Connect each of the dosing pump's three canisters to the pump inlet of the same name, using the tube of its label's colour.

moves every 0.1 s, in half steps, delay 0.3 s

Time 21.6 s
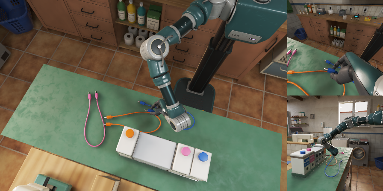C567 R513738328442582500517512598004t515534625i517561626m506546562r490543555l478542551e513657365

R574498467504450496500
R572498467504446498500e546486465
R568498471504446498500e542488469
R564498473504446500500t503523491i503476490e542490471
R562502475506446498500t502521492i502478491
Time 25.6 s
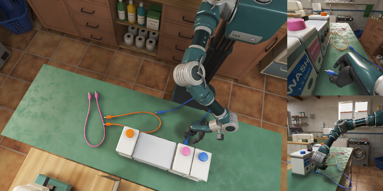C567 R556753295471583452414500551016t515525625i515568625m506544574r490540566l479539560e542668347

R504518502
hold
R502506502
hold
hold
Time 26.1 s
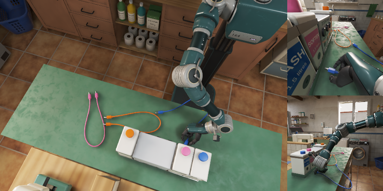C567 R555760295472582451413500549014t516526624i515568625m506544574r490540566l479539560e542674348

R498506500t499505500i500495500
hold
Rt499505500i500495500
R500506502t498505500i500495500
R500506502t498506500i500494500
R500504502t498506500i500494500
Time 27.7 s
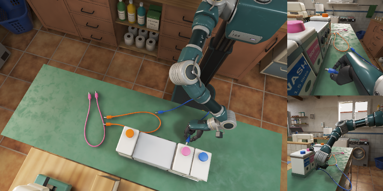C567 R556749298472582451413500549004t516533624i516560625m507544569r490540562l479540556e537666349

Rt503521493m500500497r500501498l500501498
hold
Rm500501498r499501498l500501498
hold
hold
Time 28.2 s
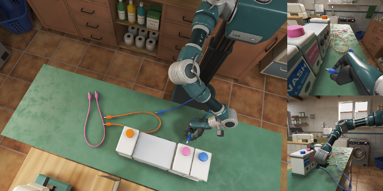C567 R556748299472582451413500549004t516533625i516560625m507544565r491541558l479540552e537666349

Rm500500499r500502499
R512496502502496498500
R536490504506486496500
R556484501510476494500
R562484493512472496500
R550488483510476496500
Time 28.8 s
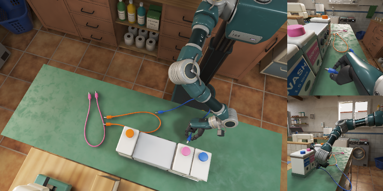C567 R557748299474583451412500548004t516533625i516560625m507545563r490543556l478541551e537666349

R526498474506486498500
R504502472
R496502482
hold
hold
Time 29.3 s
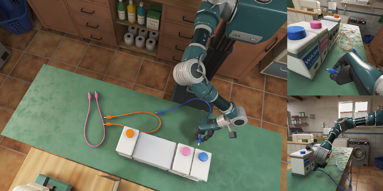C567 R568746294485587454405500531004t516533625i516560625m507545563r490543556l478541551e542663346

hold
hold
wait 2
R500500490498500500500
R496502478
R494502472
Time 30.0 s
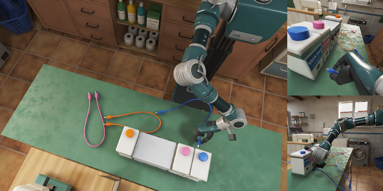C567 R567746293485587454405500531004t516533625i516560625m507545563r490543556l478541551e542663346

R494500476
R496498482
R498498488
R498498488498502500500
R500500488498506500500
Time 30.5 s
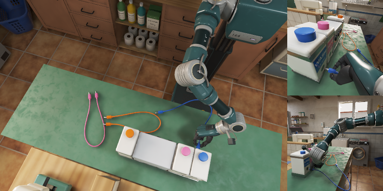C567 R566747288485587453405500531004t516533625i516560625m507545563r490543556l478541551e543664346

R502498486500512500500
R504498482500516502500t505523491i504479492
R504496480500518502500t505527489i505475489
R504498480498516500500t506530487i506471487
R502498480498514500500t506532485i506467483
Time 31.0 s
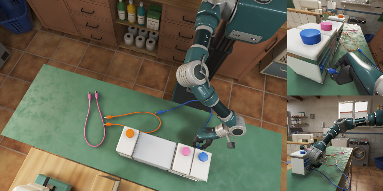C567 R565747285483587454406501535004t515533625i516560625m507545563r490543556l478541551e545665345

R500502478498510500500t508535483i508463480
R504500478t510537480i509459476
R506494482
R504492486i509459477
R498490488t510533482i510457476
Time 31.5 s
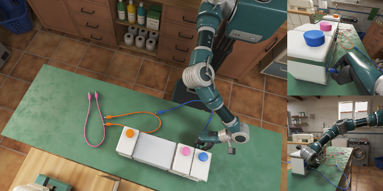C567 R565747282477587457412500547002t513536623i515562626m507545563r490543556l478541551e552668344

R496492490i510456475
R494496490t511532483i510455474
R496498498496490500500
R498498504498480500500
R498498510498474500500
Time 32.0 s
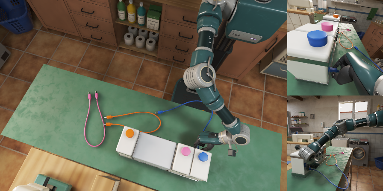C567 R565746281477588457412500548001t513539623i515564626m507545563r490543556l478541551e552668343

R498498516498474502500
Rt508534482i510457476
R500496510500494500500
hold
hold
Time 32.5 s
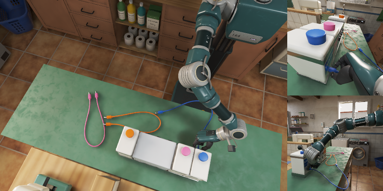C567 R565747283484587453405500531002t518537624i515562625m507545563r490543556l478541551e545664345

hold
Rt502519492i504477491
Rt500501500i500501500
Rt500500499
Rt500500499i500502500
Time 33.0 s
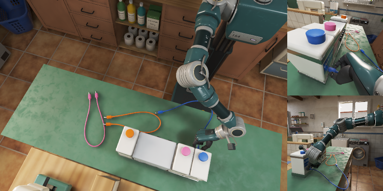C567 R565747283485587453405501530003t519535624i515561625m507545563r490543556l478541551e545664345

Rt500500499i500502500
Rt500499500i500503500
R502500502t498492500i499506500m500499504r500500503l500500502
Rt497491500i500504500r500499504l500499503
Rt497493500i500501500m500500506r500498507l501498506
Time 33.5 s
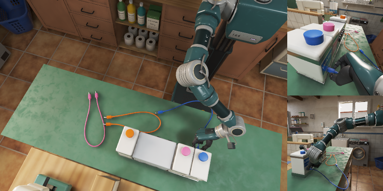C567 R565746284485587453405501531008t519532624i515565626m507545563r490543556l478541551e544664345

Rt498498501m500500504l500499504
R504484506m499500506r500501503l500500503
R506458512500502500500t499501500m499499505r500500502l500500502
R498442530500512500500r500500502
R483446554498526502500m500500502r500499502l500500502
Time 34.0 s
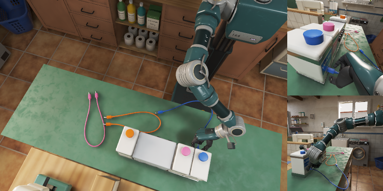C567 R565746284485587453405500531017t516524625i515568626m507544569r490541563l478540557e544664345

R461464576498538502500
R441482587498546502500r500499501l501500501
R429494591498550502500e452486523
R429502589498554502500e456482523
R431502589498556504500e462476520
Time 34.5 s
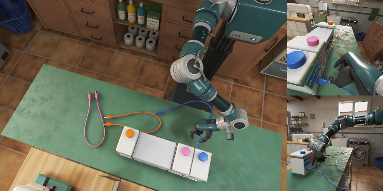C567 R559735296476586455413501548016t515525624i515568626m506543574r490541565l478540559e538658347

R429508591500556504500e454490529
R425510589500554504500
R423516591500554502500
R429528585500550502500
R441548573500546502500
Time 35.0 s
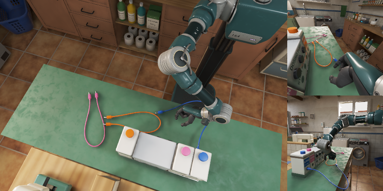C567 R538736321455585472447500585016t515525624i515568626m506543574r490540566l479540559e523654356

R461564552500536502500
R484566526500522502500
R498550508500510502500
R504526500
hold
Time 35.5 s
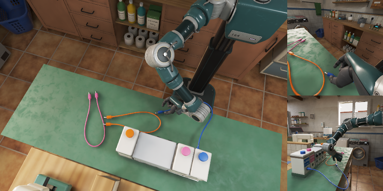C567 R524748337447584489479500598016t515525624i515568626m506543574r490540566l479540559e514663364

hold
hold
R496512502500498500500
R490526500500496500500
R492534502
